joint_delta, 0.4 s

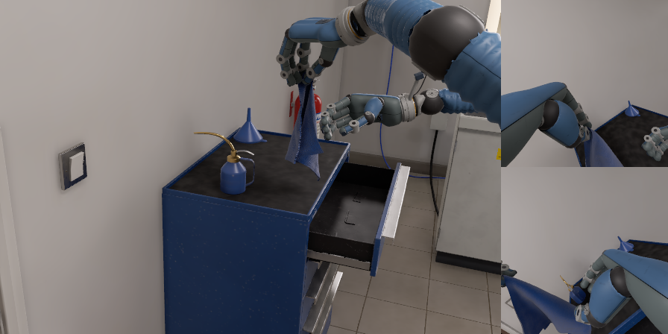R joints 114 97 58 105 -42 -14 21, 678 -552 347, 47 81 -34, 86 -50 0, 50, tips 26 37 198, 37 113 199, 7 113 199, -22 114 194. L joints 120 -11 79 65 71 50 -98, 750 -383 530, 28 -34 -90, -90 24 -38, 0, tips 26 -63 198, 37 -85 201, 7 -80 198, -22 -81 194. Torso joints 333. Camera 411 1042 840, 30 -88 -37, -94 -33 4

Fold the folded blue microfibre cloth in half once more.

R500500500500500500500499t500500500m500500500 Lt504467487i498524490m501507497r500500500
